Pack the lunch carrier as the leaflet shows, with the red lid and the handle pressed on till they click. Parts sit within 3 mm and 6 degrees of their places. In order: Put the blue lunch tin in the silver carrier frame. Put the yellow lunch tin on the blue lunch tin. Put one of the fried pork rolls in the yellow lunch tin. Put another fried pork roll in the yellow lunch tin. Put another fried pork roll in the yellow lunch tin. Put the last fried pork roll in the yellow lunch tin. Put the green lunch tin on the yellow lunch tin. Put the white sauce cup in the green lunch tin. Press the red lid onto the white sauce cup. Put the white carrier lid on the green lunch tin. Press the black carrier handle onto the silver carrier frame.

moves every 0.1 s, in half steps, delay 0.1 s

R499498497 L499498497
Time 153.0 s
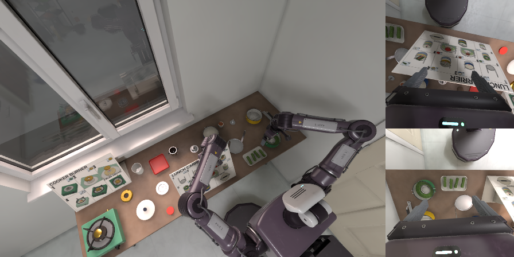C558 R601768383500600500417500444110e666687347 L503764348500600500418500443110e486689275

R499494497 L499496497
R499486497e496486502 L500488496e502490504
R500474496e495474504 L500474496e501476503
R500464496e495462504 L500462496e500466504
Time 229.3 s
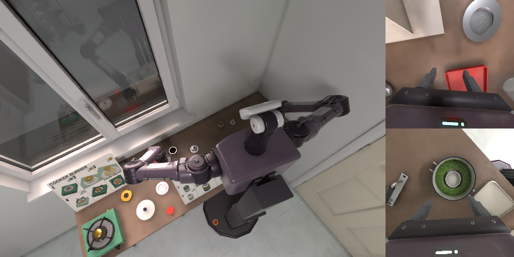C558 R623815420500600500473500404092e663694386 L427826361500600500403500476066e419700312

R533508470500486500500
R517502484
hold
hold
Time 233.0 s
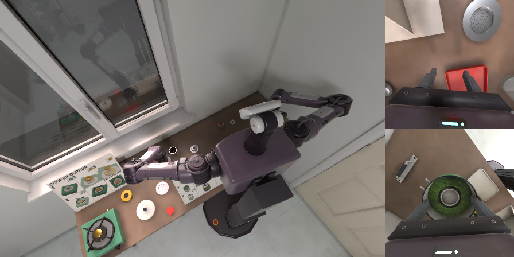C558 R605789425500600500481500402104e662692387 L427826361500600500403500476066e419700313

R406444524
R403452521e428476574 Le501504504
R398464516e416456572
R396476509500502500500e405450567
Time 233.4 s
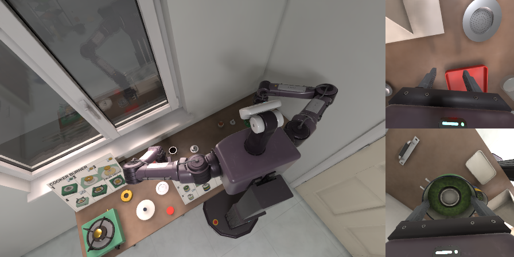C558 R584777431500600500481500402104e649688403 L427826361500600500403500476066e419700312

R400490502e404456557
R411498499502502501500e414472543
R435504497e432494529
R457504497e458500518
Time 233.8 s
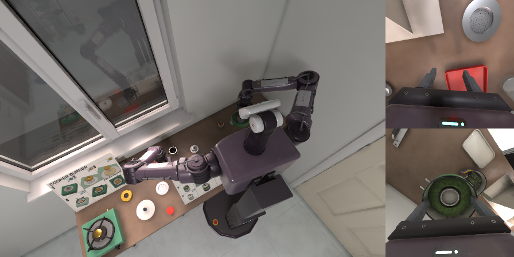C558 R562775432501600500479500402104e629679415 L426826361500600500403500476066e419700312

R480502497499500502500
hold
hold
hold
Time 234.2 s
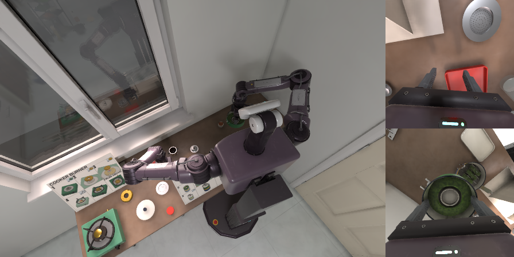C558 R556776431500600500479500402104e623679418 L427826361500600500403500476066e419700312

hold
hold
R504498499
hold
hold
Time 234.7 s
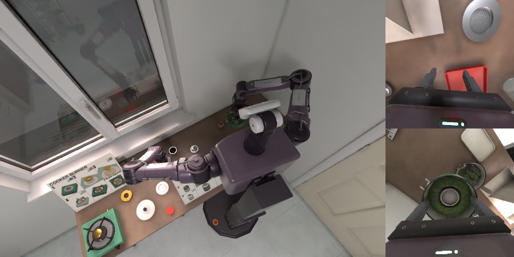C558 R556776432500600500479500402104e624679417 L426826361500600500403500476066e419700312

hold
R503498480
R505498458
R507500436
R508500419
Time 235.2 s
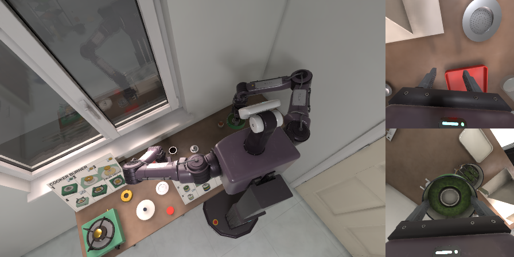C558 R557776427500600500479500402104e625679417 L426826361500600500403500476066e419700312

R506500417
R506504423e498502501
R506514441
R504526464
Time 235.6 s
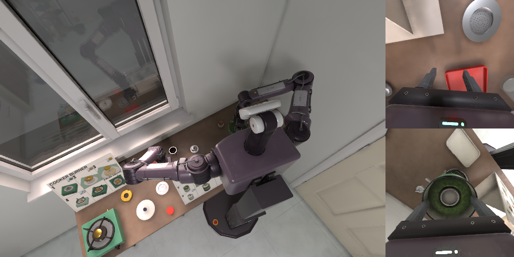C558 R558776410500600501479500402104e626681417 L427826361500600500403500476066e419700312

R503536482
R504542495
R504548499
R502552499
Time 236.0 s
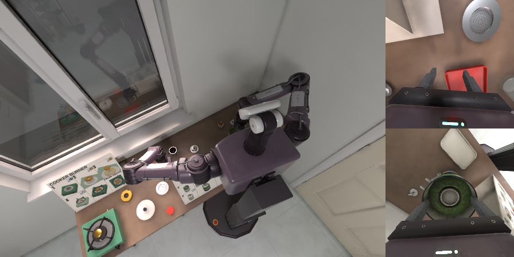C558 R558784405500600500479500402104e624685418 L426826361500600500403500476066e419700312

R503546497
R502536499
R502524499e493510502
R502514499e495502503
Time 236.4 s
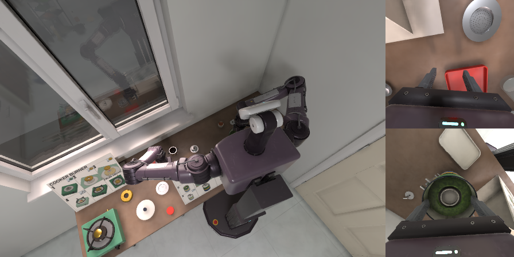C558 R558795405500600500479500402104e622691418 L427826361500600500403500476066e419700312

R502506499
hold
R502498499
hold
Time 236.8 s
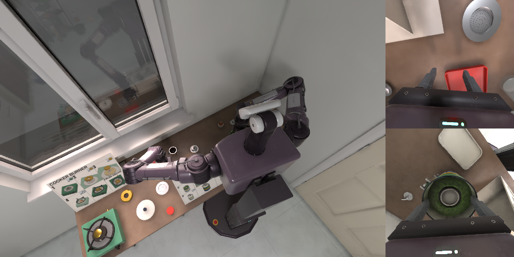C558 R558797405500600500479500402104e621692419 L426826361500600500403500476066e419700312

R502500499
R502510499
R502522499
R502524499
R502520501
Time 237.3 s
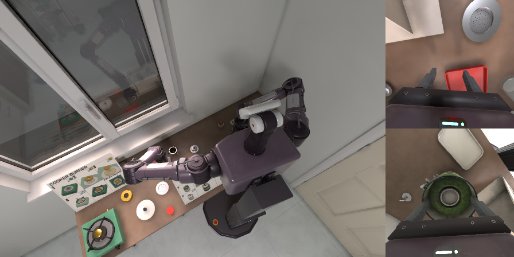C558 R558800405500600500479500402104e621693419 L426826361500600500403500476066e419700312

R502518499
R502516499500500500490
R502508499500500500490
R502502499500500500490
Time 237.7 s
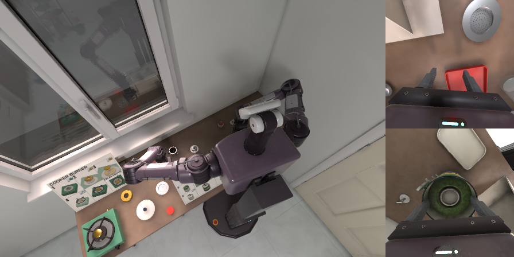C558 R558804406500600500479500402104e620696419 L426826361500600500403500476066e419700312

R502500499
R502500499500500500490
hold
hold
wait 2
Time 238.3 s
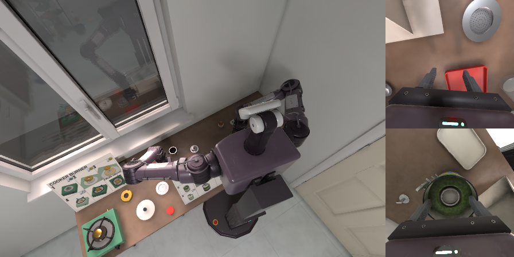C558 R558805406500600500479500402094e620696419 L426826361500600500403500476066e419700312

hold
hold
hold
R502482499 L493486496
R502464499 L483470493
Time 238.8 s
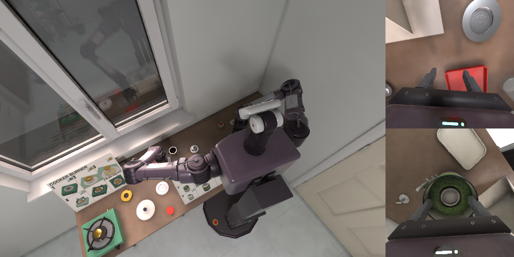C558 R558804405501600500479500402092e620696419 L426826361500600500403500476066e419700312

R502454499e506474500 L474452491
R504454501502502501500e510472501 L467438485
R502462515502506501500e507480498 L465434482
R504474532500510500467e507484498 L470438481
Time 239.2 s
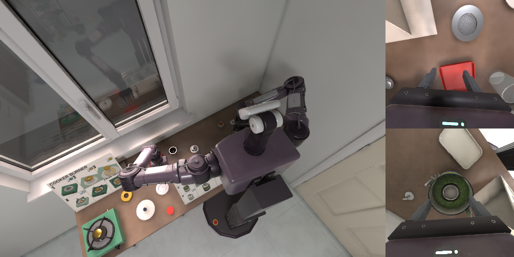C558 R558795406500600501478501402092e622691419 L420815358500600500403500476066e418696304

R509482558498510499500e511486497 L479452486
R516488579498508499500e516488496 L486468490
R528496588499508502500e521490491 L493484494
R542506590502510501500e523494492
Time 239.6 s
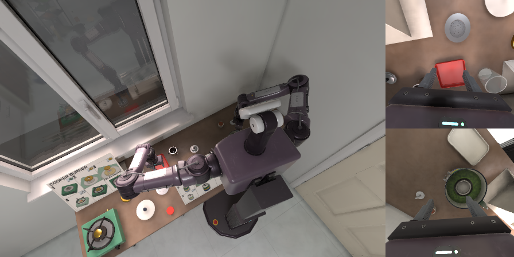C558 R560791420500600500471500404073e625688418 L415806356500600500403500476066e419692296

R555518581502512501500e524504490 L502498499
R564526571502512501500e527508491
R573536559500512500500e524514490
R575542552500512500500e519516491
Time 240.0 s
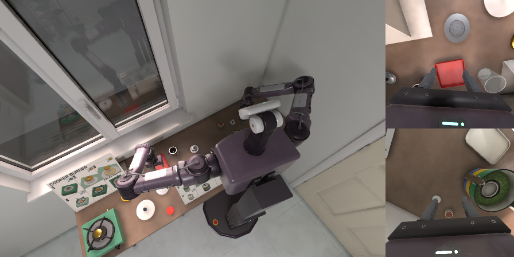C558 R572796438500600500463500407059e631688415 L415806356500600500403500476066e419692295

R576550550502512501500e517518490 L502498499
R572552547502510501500
R564548546500508500500
R554542544500506500500
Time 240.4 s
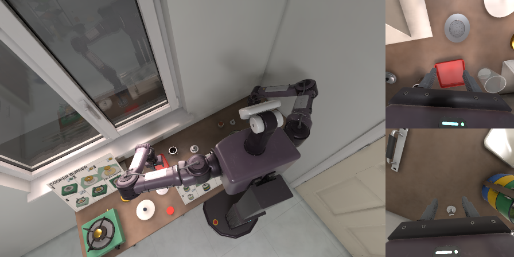C558 R588807449500600500455500411059e635692413 L415806356500600500403500476066e419692295

R539530533502504501500
R523518523502504501500
R511508511
hold
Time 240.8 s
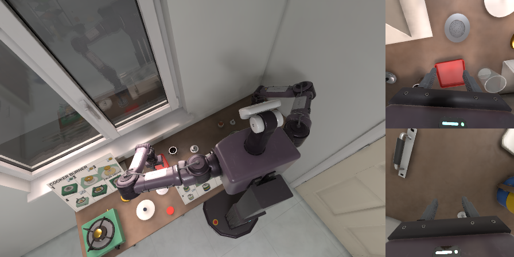C558 R595813457500600500452500412059e634696413 L415806356500600500403500476066e419692296

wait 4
L501498498
hold
hold
hold
B499499503
B498498513
